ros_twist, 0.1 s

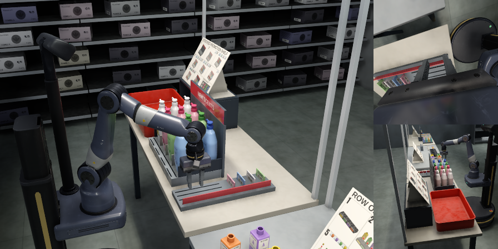R 426 -257 949, 1 -1 -100, -100 -3 -1, 37. Base. Camera 19 -1450 1799, 27 86 -43, 95 -30 -1

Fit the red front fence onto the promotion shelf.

twist: {linear: {x: -0.035, y: 0.023, z: -0.054}, angular: {x: -0.52, y: -0.08, z: 0.74}}
gripper: {position: 0.022}
cmd_vel: {linear: {x: 0.000, y: 0.000}, angular: {z: 0.00}}
